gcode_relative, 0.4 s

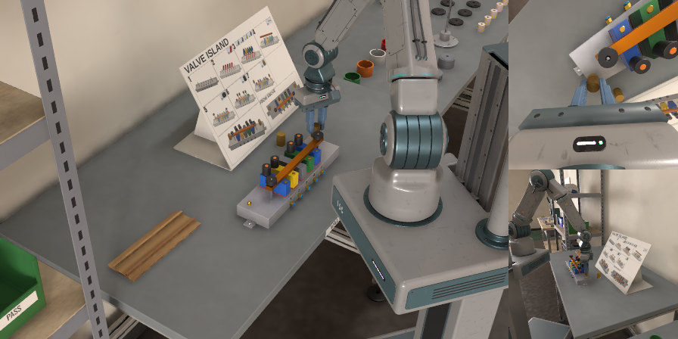R 87 -437 81, 0 0 -100, 98 20 0, 23. Base. Camera 692 1003 1148, -23 -75 -62, -96 29 0

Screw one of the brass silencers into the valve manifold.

G91 G1 X0.6 Y-0.2 Z-1.9 A0.0 B0.0 C0.0 S12.8
